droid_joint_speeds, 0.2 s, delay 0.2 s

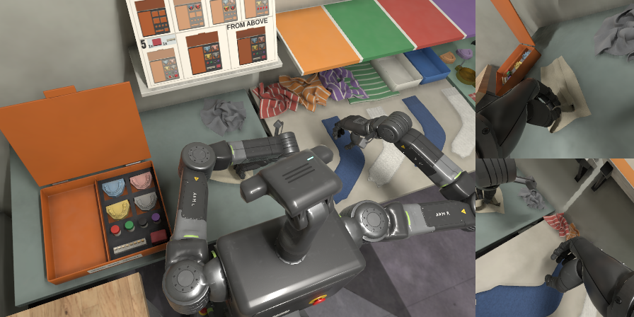R joints 107 106 -93 128 -93 62 -171, 345 -407 962, 0 1 -100, 97 25 0, 35, tips 15 22 124, 21 72 125, 4 72 125, -13 72 122, -28 74 109. L joints 88 -16 -102 74 72 -115 157, 410 -86 835, 2 4 -100, -37 -93 -5, 0, tips 16 -42 122, 21 -56 124, 4 -57 125, -12 -53 122, -28 -55 109. Torso joints 250. Base. Camera -114 215 1901, 46 -23 -86, -34 -94 7

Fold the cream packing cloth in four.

[-0.01, 0.00, -0.02, 0.00, -0.01, -0.02, 0.00, 0.64, 0.000, 0.000, 0.000, 0.000, 0.000, 0.000, 0.000, 0.000, 0.000, 0.000, 0.000, 0.000, 0.000, 0.000, 0.000, 0.09, 0.04, -0.01, 0.06, 0.10, 0.02, 0.01, 1.00, 0.000, -0.006, -0.001, 0.000, 0.000, 0.000, 0.000, 0.000, 0.000, 0.000, 0.000, 0.000, 0.000, 0.000, 0.000, 0.005, 0.000, 0.000, 0.00]
